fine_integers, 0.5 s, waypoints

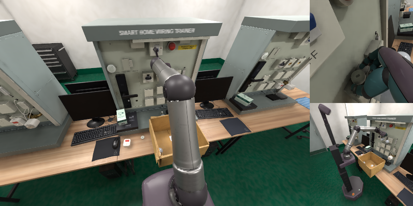R 799 -85 574, 75 10 -65, 14 -99 0, 27, tips 16 17 125, 15 73 126, 6 45 66, -10 42 58, -22 41 52. Base. Head -12 43. Camera 25 137 950, 71 -15 -68, -20 -98 0
79917,-8487,57425,-28010,-1934,-12819,2663,1568,1710,12474,1549,7287,12597,637,4459,6551,-1002,4224,5763,-2173,4092,5240,0,0,0,-2020,7511

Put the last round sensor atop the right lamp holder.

72640,-9453,59043,-28009,-1929,-12827,3018,1465,1608,12468,1553,7859,12582,637,4391,7414,-997,3903,6352,-2111,3869,5954,-1,-1,0,-2018,7511
